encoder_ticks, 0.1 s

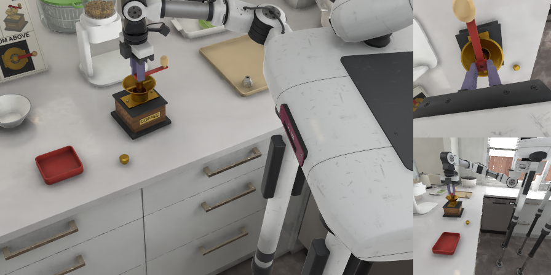R joints -8 104 -85 80 103 -98 -27, 622 436 180, 0 0 -100, -90 -43 0, 21. Torso joints 680. Camera -622 502 1116, 71 -16 -69, -18 -98 5
1960,3227,1084,2956,3216,937,1744,21,680

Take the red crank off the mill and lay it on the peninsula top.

1960,3233,1086,2953,3220,933,1743,0,681
